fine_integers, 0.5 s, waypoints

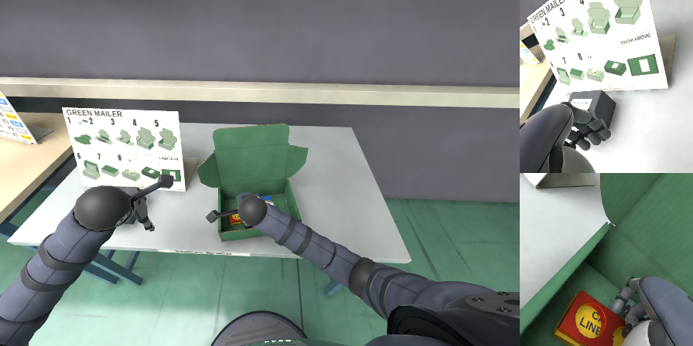R 481 -21 14, -1 0 -100, 100 3 -1, 31, tips 16 16 108, 15 79 109, 6 45 62, -10 43 56, -22 42 51. L 443 244 154, 1 -1 -100, -88 -48 0, 62, tips 15 -8 124, 21 -85 126, 4 -85 125, -13 -86 122, -28 -88 109. Base. Head -10 48. Camera 128 -13 626, 66 -12 -74, -17 -98 0
48095,-2137,1448,-21808,-22529,19,3148,1590,1567,10829,1550,7897,10932,614,4533,6236,-994,4323,5608,-2177,4164,5122,44279,24417,15364,26985,-16070,135,6213,1485,-812,12410,2076,-8500,12553,366,-8548,12501,-1298,-8614,12197,-2753,-8790,10943,0,0,0,-1741,8388

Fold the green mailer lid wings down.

48099,-2178,2854,-21807,-22529,22,4782,1497,422,12326,1463,9211,12511,614,4382,7246,-983,3917,6363,-2096,3975,5803,44273,24404,15366,26987,-16070,134,6204,1491,-814,12411,2072,-8543,12553,369,-8563,12504,-1295,-8629,12197,-2766,-8718,10940,-1,-1,-1,-1729,8384
